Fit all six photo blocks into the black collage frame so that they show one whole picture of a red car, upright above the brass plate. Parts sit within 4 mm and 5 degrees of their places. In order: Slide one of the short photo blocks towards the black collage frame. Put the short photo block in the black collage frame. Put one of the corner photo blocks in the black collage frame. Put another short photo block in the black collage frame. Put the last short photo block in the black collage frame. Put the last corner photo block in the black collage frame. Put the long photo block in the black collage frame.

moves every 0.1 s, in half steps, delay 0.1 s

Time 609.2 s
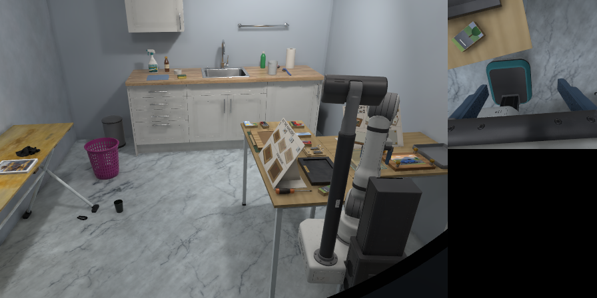C526 R687692609501600501600499499110e647593533

hold
R496504501
R490510505500496500500
R470530513500490500500
R448552523500482500500
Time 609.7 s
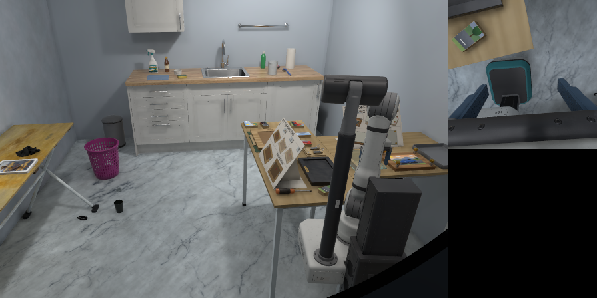C526 R684695610501600501600499502110e647593535

R425574536500476500500
R412588549500470500500
R403594556500466500500
R400592560502466501500
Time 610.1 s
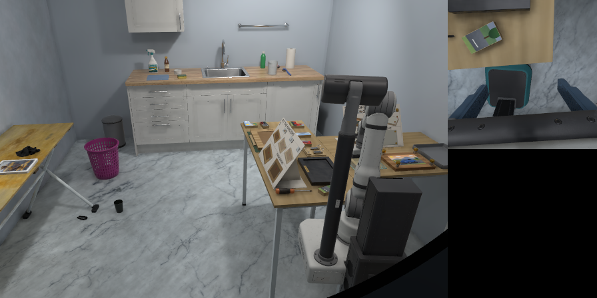C526 R670709617501600501598499519110e648594542

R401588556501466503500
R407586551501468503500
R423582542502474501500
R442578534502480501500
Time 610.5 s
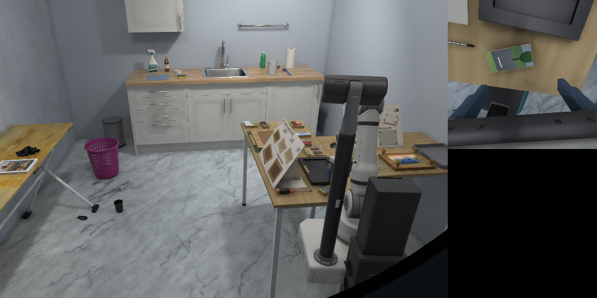C526 R649729629501600501591499542110e645601565

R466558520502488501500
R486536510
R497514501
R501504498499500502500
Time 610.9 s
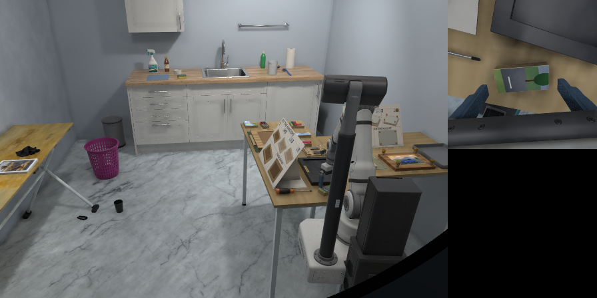C526 R644738631501600502588498547110e643605573

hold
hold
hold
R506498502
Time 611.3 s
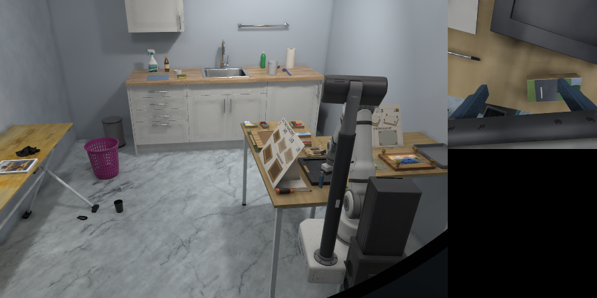C526 R644738631500600501588499547110e644605573

R514496503
R534498501500502500500
R551500500500504500500
R561502501
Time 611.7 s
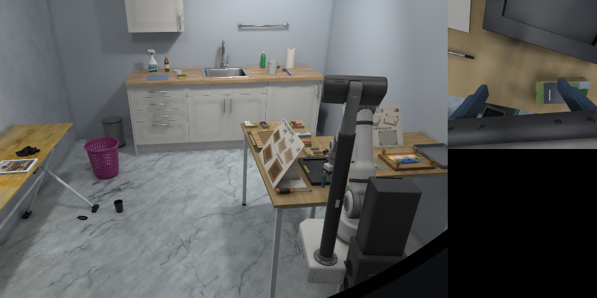C526 R649738632500600501589499546110e645605573

R559500501500504500500
R544506500
R528512499
R513522500501500498500
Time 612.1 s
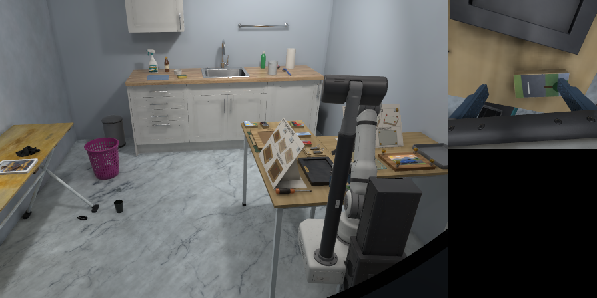C526 R659739632500600501590500544110e651606574

R504528499
R502528501
R500526500
R500516500
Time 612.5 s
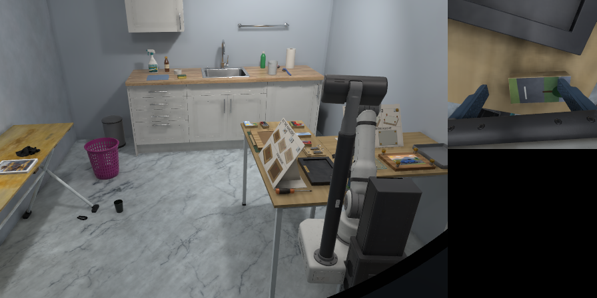C526 R660744632500600501590499544110e652608577

R498514499500500500460
R500514500497500503460
R498512499497500503460
hold
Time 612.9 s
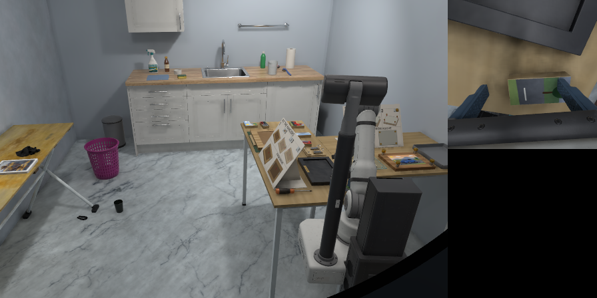C526 R661744632503600503590496544101e651609578

R494512498498500506460
R497512497497500508460
R496512494496500507460
R494512494496500505460
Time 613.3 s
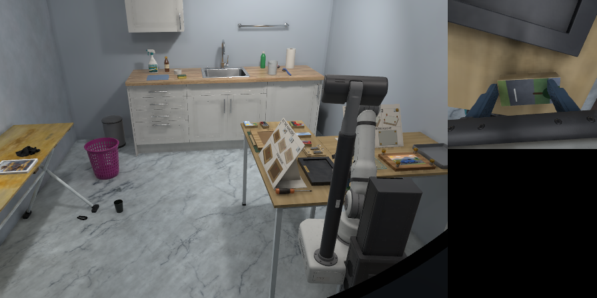C526 R661744633503600504590496544077e651609578

R495512496496500505460
R498512499496500505460
R501514498496500505460
R503514499498500506460
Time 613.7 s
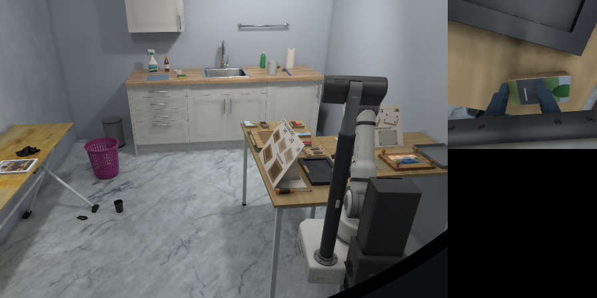C526 R660744632501600502590498544032e651608578

R502514501499500502468
hold
hold
hold
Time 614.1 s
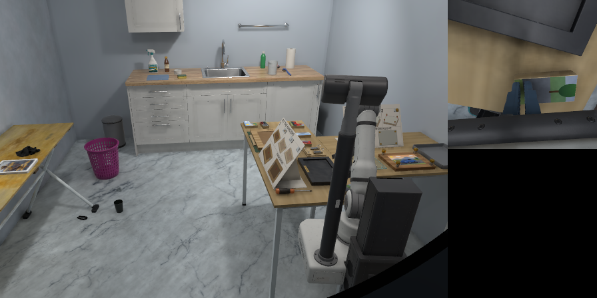C526 R660744632500600502590499544000e652609578

hold
hold
R502504501
R502492501
R502472501
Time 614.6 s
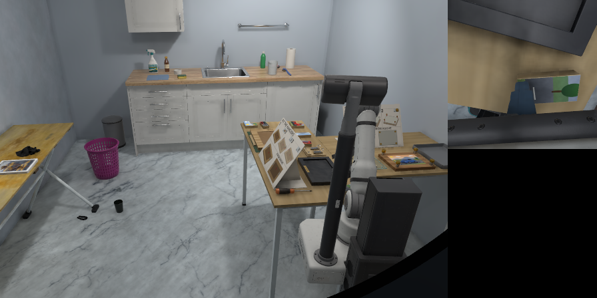C526 R660744632500600501590499544000e652609578

R504456501500500500540
R518464502500500500540
R538484506500500500540
R549498506500502500540
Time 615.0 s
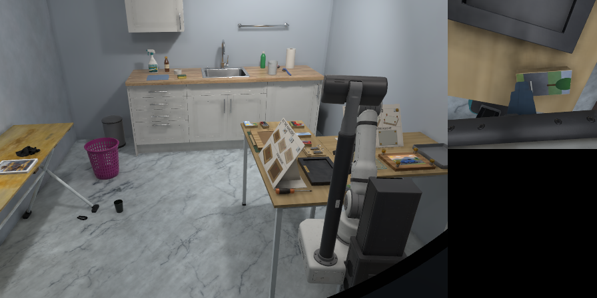C526 R661737632500600501590499544001e651606574

R547502503500502500540
R531502502500500500540
R515502501500500500540
R502500501500500500540
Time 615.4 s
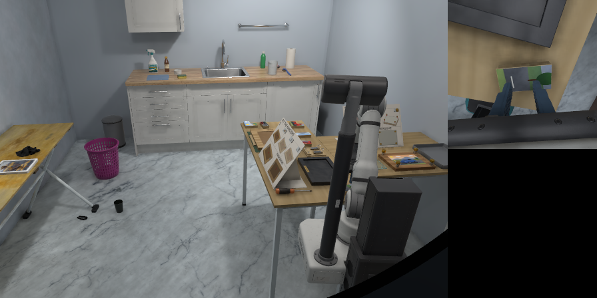C526 R670737633500600501590499544037e656607574

R500500500500500500540
R500500500500500500540
R500500500500500500540
R500500500500500500537
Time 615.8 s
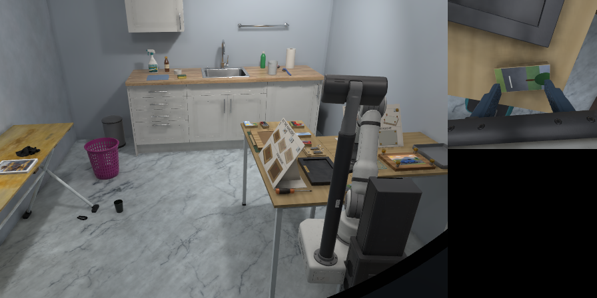C526 R670737633500600501590499544073e656607574

hold
hold
hold
hold
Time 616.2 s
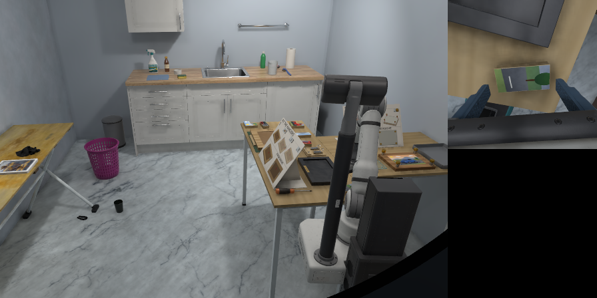C526 R670737633500600501590499544109e656607574

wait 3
R500508500
R499518502
R499526502
R501528503
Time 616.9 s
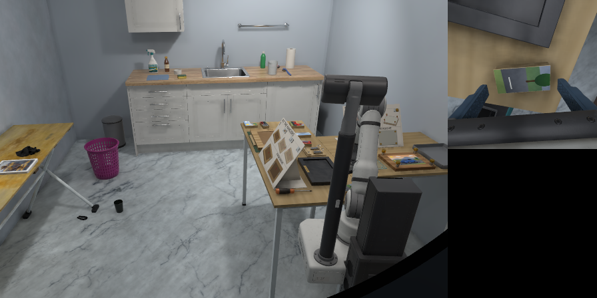C526 R670740634500600501590499544110e656608577

R499526502
R497524501
R497516501
R500508500
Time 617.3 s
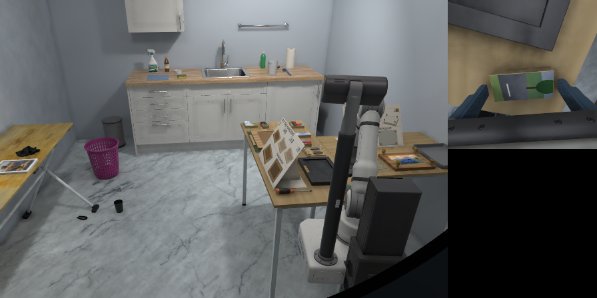C526 R670745634500600501590499544110e657610580

hold
hold
R500500500501500498460
R500500500501500498460
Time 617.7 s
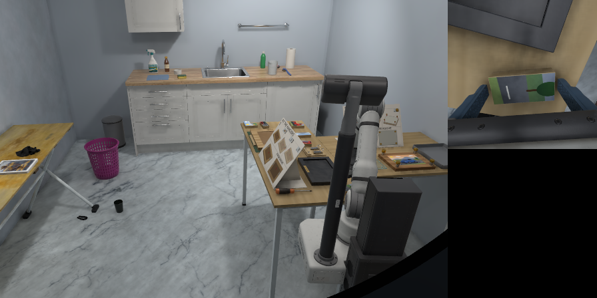C526 R670746634500600501590499544110e657611580

R500500500500500500460
R500500500500500500460
R500500500500500500460
R500500500500500500490
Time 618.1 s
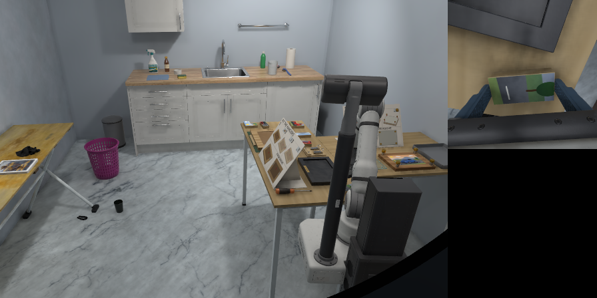C526 R670746634501600502590499544098e657611580

R500500500500500500490
R500500500500500500490
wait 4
R503488499
R503472499
R502444501
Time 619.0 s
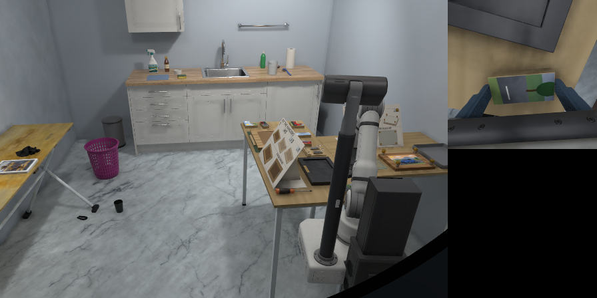C526 R671744634501600502590499544098e657610579

R497424503500502500500
R485428514500506500500
R467446529500510500500
R443472557499518502500
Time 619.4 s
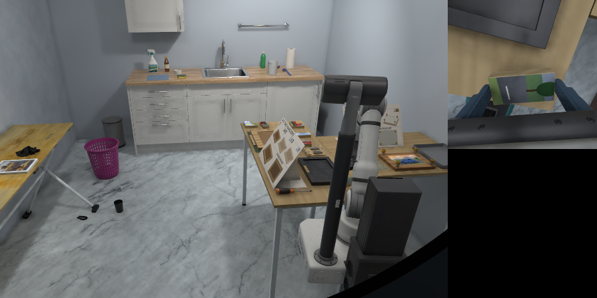C526 R670732635501600502591499542098e654605572

R424488578499526502500
R410500588500532500500
R408508585500532500500
R421524573500526500500
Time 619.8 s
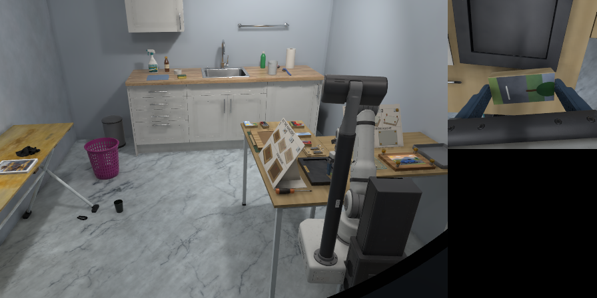C526 R653729651501600501597499524098e646610581

R441540558502520501500
R468540534
R489528513502504501500
R501512503
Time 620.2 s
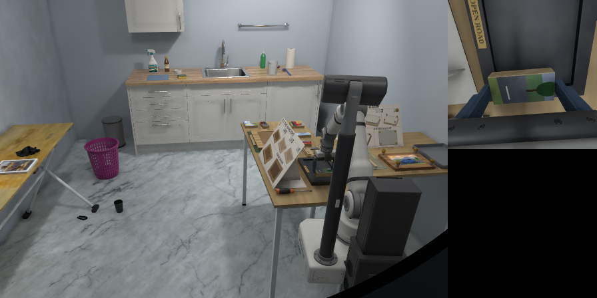C526 R643735661501600501599498512098e643616588

R502504501
hold
hold
hold
R501502498
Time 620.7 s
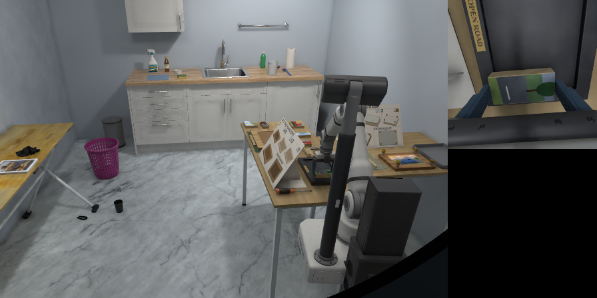C526 R643737661501600501599499512098e643616590

R501506498
R503510499500502500500
R503510499
R501512498
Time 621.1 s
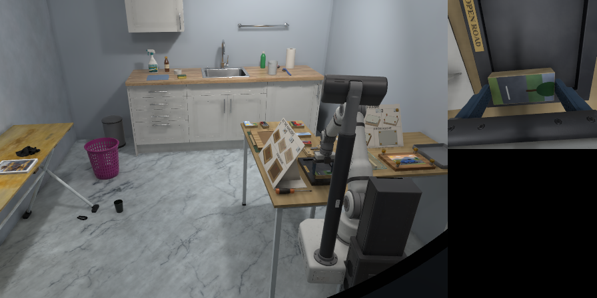C526 R644739661501600501599499511098e643617590

R498512499
R498512499
R501510498
R501510498
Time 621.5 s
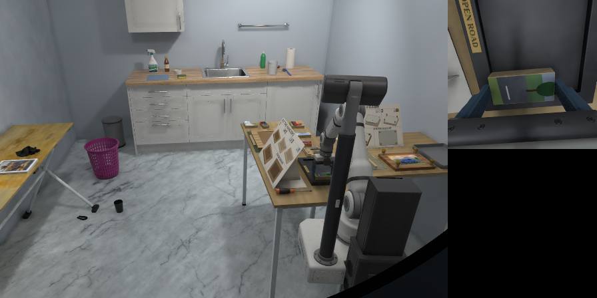C526 R643741661501600501599499511098e643618591

R501508498
R500506500
hold
hold
R501502498500500500514
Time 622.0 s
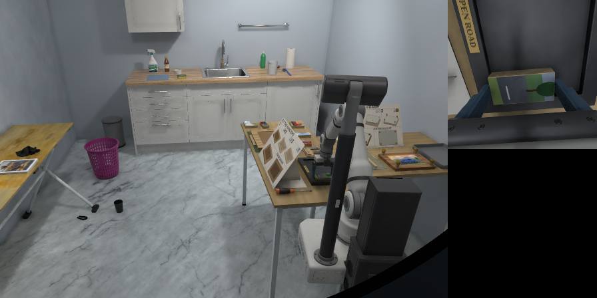C526 R644742661501600501599499511098e643619592

R501502498500500500509
hold
R500500500
hold
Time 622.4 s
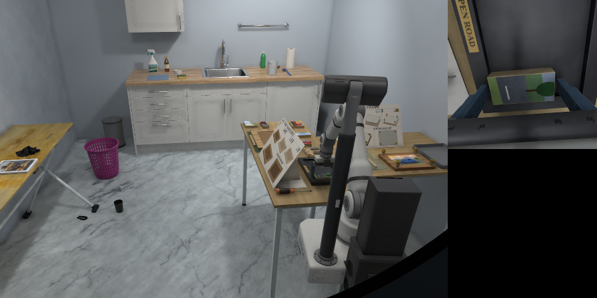C526 R644742661501600501599499511107e643619592

hold
R500496500
R500486500e500486500
R500470500e500472500
R500456500e501458498
R500446500e499452496
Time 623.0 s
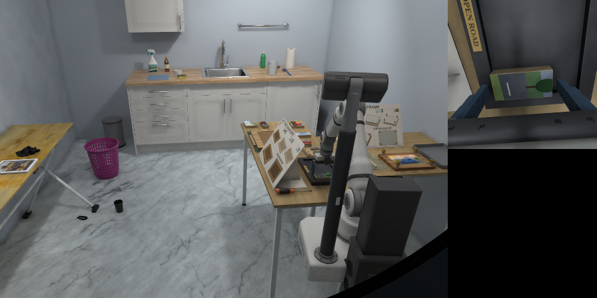C526 R644738661501600501599499511107e643616592

R500446500e501450496
R500450500e500454500
R500454500e500456500
R500458500e500458500
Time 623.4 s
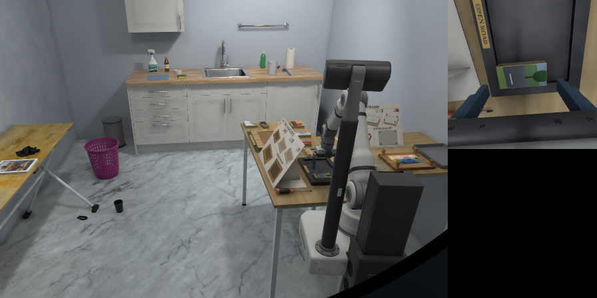C526 R644728661501600501599499511107e643606591

R500458500e500458500
R501458498e500458500
R500456500e500456500
R500458500e499456502
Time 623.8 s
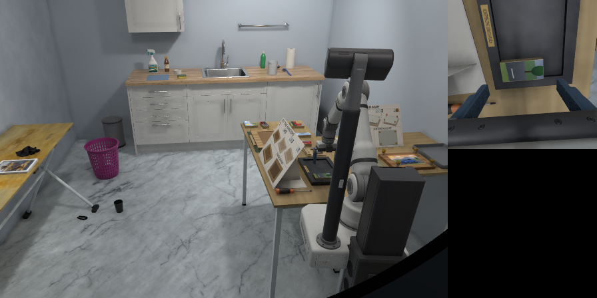C526 R644719661501600501599499511107e643598591

R500458500e501456503
R500466500e501460504
R501478498e500472506
hold
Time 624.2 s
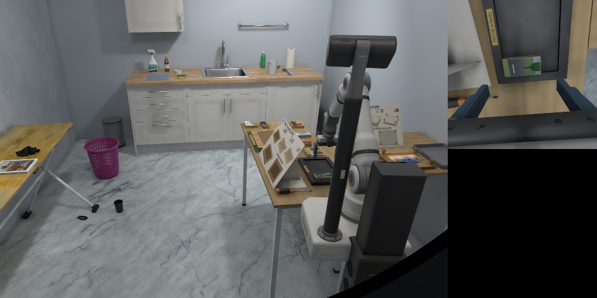C526 R644711661501600501599499511107e643589592

hold
hold
hold
hold
